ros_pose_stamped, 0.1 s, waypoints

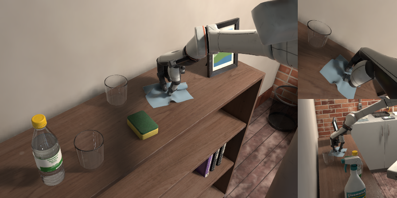R 563 309 970, 0 0 -100, 82 57 0, 0, tips 22 52 175, 23 82 177, 9 61 103, -14 57 92, -30 55 81. Camera -340 378 1631, 79 0 -62, 3 -100 3
pose: {position: {x: 0.5629, y: 0.3094, z: 0.9701}, orientation: {x: -0.462, y: -0.887, z: -0.001, w: 0.000}}
gripper: {position: 0.0000}
thumb: {thumb_x: 0.0220, thumb_y: 0.0516, thumb_z: 0.1753}
index: {index_x: 0.0230, index_y: 0.0818, index_z: 0.1766}
middle: {middle_x: 0.0090, middle_y: 0.0614, middle_z: 0.1029}
ring: {ring_x: -0.0141, ring_y: 0.0573, ring_z: 0.0921}
little: {little_x: -0.0302, little_y: 0.0545, little_z: 0.0814}

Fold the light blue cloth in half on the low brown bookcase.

pose: {position: {x: 0.5637, y: 0.3092, z: 0.9638}, orientation: {x: -0.462, y: -0.887, z: -0.001, w: 0.001}}
thumb: {thumb_x: 0.0221, thumb_y: 0.0617, thumb_z: 0.1725}
index: {index_x: 0.0239, index_y: 0.0739, index_z: 0.1736}
middle: {middle_x: 0.0090, middle_y: 0.0614, middle_z: 0.0989}
ring: {ring_x: -0.0141, ring_y: 0.0573, ring_z: 0.0881}
little: {little_x: -0.0292, little_y: 0.0565, little_z: 0.0794}
